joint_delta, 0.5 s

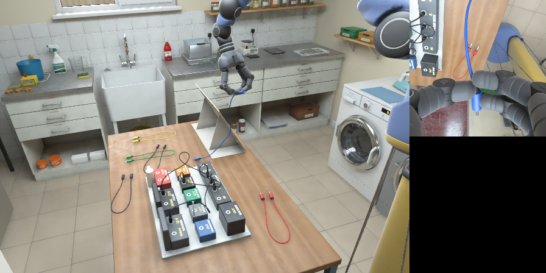R joints 13 135 -62 117 -29 48 -67, 281 -718 406, 1 43 -90, -98 19 8, 0, tips 0 -14 158, 15 3 159, -15 13 161. Torso joints 947. Base. Camera 1113 112 871, -53 -69 -50, -78 62 -3

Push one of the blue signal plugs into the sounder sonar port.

R606501451621591470426500t500514492i500491494m500486493 B500500500
